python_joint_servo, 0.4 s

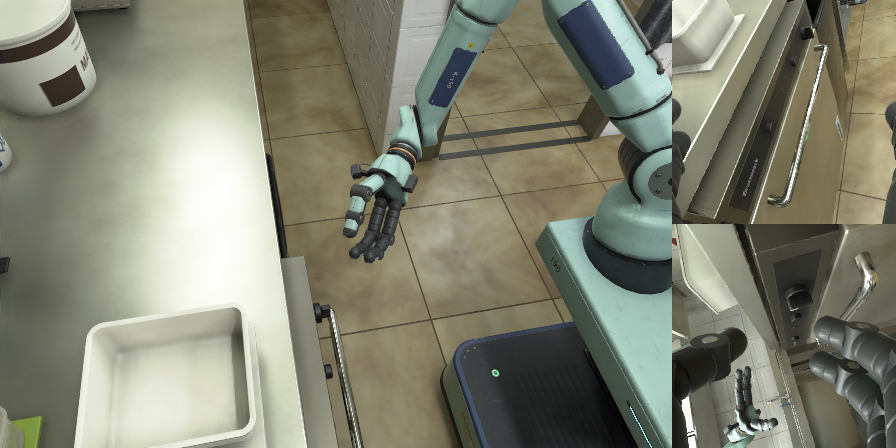R joints 27 33 -10 125 63 84 6, 572 -233 875, 59 79 -14, -33 8 -94, 51, tips 0 -41 177, 15 32 178, -15 32 178. L joints 9 8 -14 122 43 63 -76, 546 215 989, 44 -76 -48, -89 -31 -33, 152, tips 0 92 177, 15 -91 178, -15 -91 178. Torso joints 380. Camera 716 219 1575, -13 -57 -81, -98 19 2
right.servo_j([0.464, 0.572, -0.171, 2.174, 1.098, 1.474, 0.102])
right.gripper.move(0.051)
right.move_thumb(0.000, -0.041, 0.177)
right.move_index(0.015, 0.032, 0.178)
right.move_middle(-0.015, 0.032, 0.178)
left.servo_j([0.152, 0.140, -0.240, 2.131, 0.757, 1.092, -1.321])
left.gripper.move(0.152)
left.move_thumb(0.000, 0.092, 0.177)
left.move_index(0.015, -0.091, 0.178)
left.move_middle(-0.015, -0.091, 0.178)
torso.move(0.380)

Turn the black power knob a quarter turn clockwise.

right.servo_j([0.460, 0.685, -0.112, 2.373, 1.439, 1.599, 0.137])
right.gripper.move(0.043)
right.move_thumb(0.000, -0.033, 0.177)
right.move_index(0.015, 0.031, 0.178)
right.move_middle(-0.015, 0.031, 0.178)
left.servo_j([0.153, 0.140, -0.240, 2.131, 0.757, 1.092, -1.322])
